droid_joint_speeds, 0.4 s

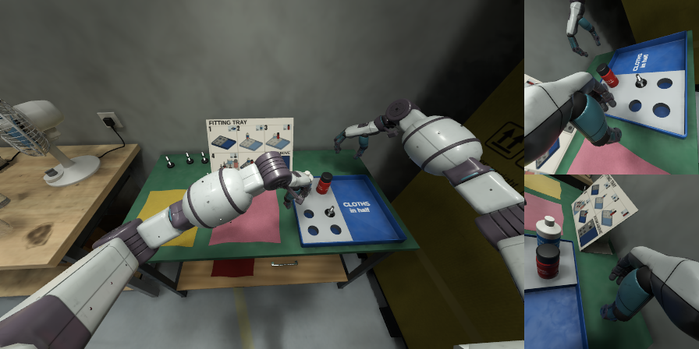R joints 66 51 -38 72 88 -72 -47, 794 -438 159, 0 1 -100, 61 79 0, 61, tips 21 17 153, 30 99 155, 6 99 155. L joints 61 21 -63 115 36 -79 27, 558 -150 126, 0 0 -100, -66 75 0, 50, tips 21 -23 153, 34 -93 154, 9 -93 154. Torso joints 524. Base. Head -3 46. Camera 163 -4 680, 70 -3 -72, -5 -100 0

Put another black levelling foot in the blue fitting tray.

[0.00, 0.00, 0.00, -0.01, 0.00, 0.00, -0.01, 0.49, 0.000, 0.000, 0.000, 0.000, 0.000, 0.000, 0.000, 0.000, 0.000, -0.06, 0.40, 0.17, 0.10, 0.13, 0.11, -0.03, 0.58, 0.000, 0.000, 0.000, 0.000, 0.000, 0.000, 0.000, 0.000, 0.000, 0.001, 0.000, 0.000, 0.000, 0.00, 0.00]
